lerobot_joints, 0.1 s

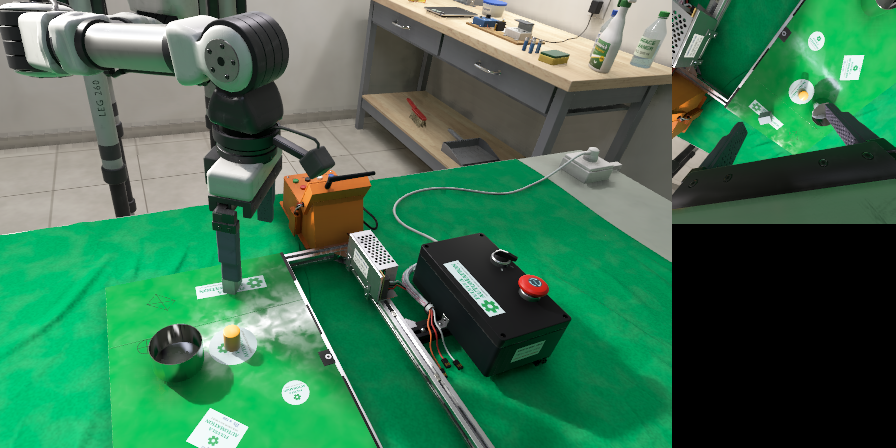R joints 37 102 -83 75 -80 99 -16, 839 14 928, 0 0 -100, 82 -57 0, 110. Torso joints 529. Camera 1271 -94 1279, -72 37 -59, 40 91 9
{"j1.pos": 37.0, "j2.pos": 101.8, "j3.pos": -83.4, "j4.pos": 74.7, "j5.pos": -80.3, "j6.pos": 99.3, "j7.pos": -16.1, "grip.pos": 100, "t1.pos": 529.2}

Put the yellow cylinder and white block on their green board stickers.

{"done": true}
